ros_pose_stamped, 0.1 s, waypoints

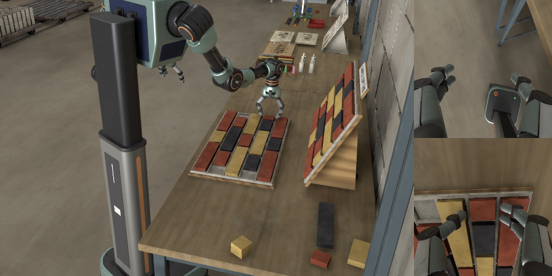R 585 -195 907, 0 0 -100, 51 -86 0, 62, tips 0 -40 145, 12 39 146, -12 39 146. L 400 291 1009, 39 14 -91, 16 -98 -8, 102, tips 0 60 146, 12 -59 147, -12 -59 147. Base. Camera -922 -1329 1791, 61 63 -48, 72 -69 0
right_pose: {position: {x: 0.5848, y: -0.1952, z: 0.9074}, orientation: {x: -0.964, y: -0.265, z: 0.000, w: 0.001}}
right_gripper: {position: 0.0617}
right_thumb: {thumb_x: 0.0000, thumb_y: -0.0399, thumb_z: 0.1448}
right_index: {index_x: 0.0115, index_y: 0.0389, index_z: 0.1464}
right_middle: {middle_x: -0.0115, middle_y: 0.0388, middle_z: 0.1463}
left_pose: {position: {x: 0.4000, y: 0.2908, z: 1.0095}, orientation: {x: -0.974, y: -0.068, z: -0.206, w: 0.056}}
left_gripper: {position: 0.1017}
left_thumb: {thumb_x: 0.0000, thumb_y: 0.0598, thumb_z: 0.1458}
left_index: {index_x: 0.0115, index_y: -0.0593, index_z: 0.1467}
left_middle: {middle_x: -0.0115, middle_y: -0.0588, middle_z: 0.1467}
base: {forward: 0.0000, left: 0.0000, turn_left: 0.000}

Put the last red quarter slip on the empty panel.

right_pose: {position: {x: 0.5824, y: -0.1972, z: 0.9224}, orientation: {x: -0.965, y: -0.261, z: -0.001, w: 0.001}}
right_gripper: {position: 0.0656}
right_thumb: {thumb_x: 0.0000, thumb_y: -0.0419, thumb_z: 0.1448}
right_index: {index_x: 0.0115, index_y: 0.0409, index_z: 0.1464}
right_middle: {middle_x: -0.0115, middle_y: 0.0408, middle_z: 0.1463}
left_pose: {position: {x: 0.4002, y: 0.2909, z: 1.0095}, orientation: {x: -0.975, y: -0.068, z: -0.204, w: 0.059}}
left_gripper: {position: 0.1020}
left_thumb: {thumb_x: 0.0000, thumb_y: 0.0593, thumb_z: 0.1454}
left_index: {index_x: 0.0115, index_y: -0.0589, index_z: 0.1467}
left_middle: {middle_x: -0.0115, middle_y: -0.0594, middle_z: 0.1472}
base: {forward: 0.0000, left: 0.0004, turn_left: 0.001}
